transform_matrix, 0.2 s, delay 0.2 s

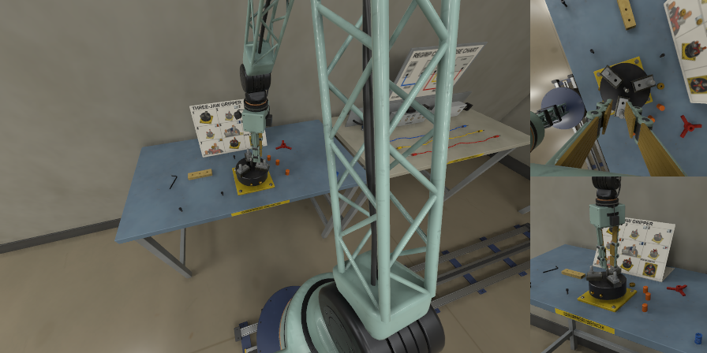R 676 60 193, 1 0 -100, 90 -43 0, 32. Camera 56 190 745, 65 -17 -74, -26 -97 0
matrix: 0.431 0.902 0.006 0.676 0.902 -0.431 0.004 0.060 0.006 0.003 -1.000 0.193; gripper: 0.032

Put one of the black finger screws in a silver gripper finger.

matrix: 0.252 0.968 0.002 0.656 0.968 -0.252 0.001 0.151 0.001 0.001 -1.000 0.198
